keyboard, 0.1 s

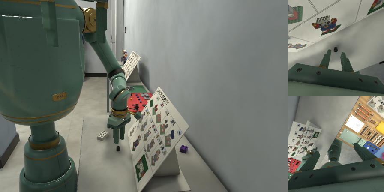R -129 39 429, 0 100 0, -56 0 -83, 110. L -85 503 802, 0 100 0, -49 0 -87, 31. Base. Camera 567, 2 34 94, 100 -6 0

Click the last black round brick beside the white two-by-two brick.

L> f5
